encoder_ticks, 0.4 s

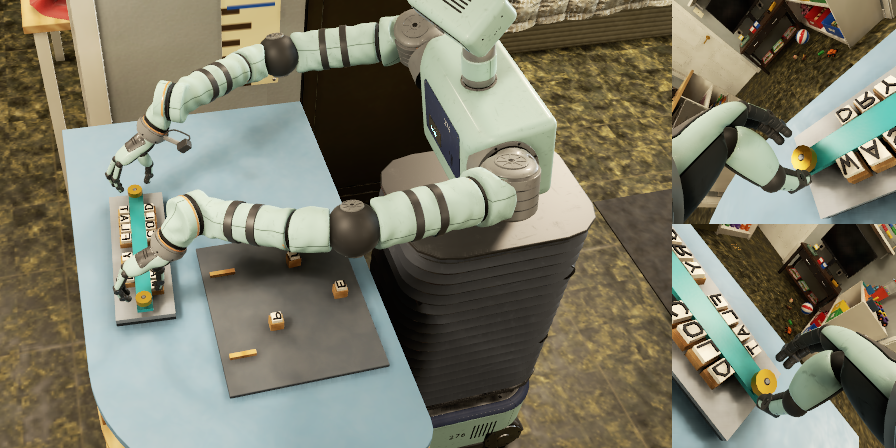R joints 79 37 -50 61 72 -74 51, 722 -157 75, 0 0 -100, 99 14 0, 43, tips 13 12 104, 20 67 106, 6 68 106. L joints 100 34 -92 51 90 -61 73, 741 133 77, 0 0 -100, -99 -13 0, 43, tips 13 -12 104, 20 -67 105, 5 -68 106. Torso joints 182. Base. Camera 764 1157 1308, -25 -65 -72, -96 28 8
2951,2473,1477,2746,2872,1202,2632,43,13,12,104,20,67,106,6,68,106,3186,2433,999,2626,3068,1348,2884,43,13,-12,104,20,-67,105,5,-68,106,182,0,0,2048

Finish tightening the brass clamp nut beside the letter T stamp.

2943,2472,1475,2752,2864,1208,2636,50,13,8,104,20,71,106,6,70,106,3180,2427,996,2624,3060,1352,2895,49,13,-8,104,20,-70,105,5,-71,106,182,0,0,2048
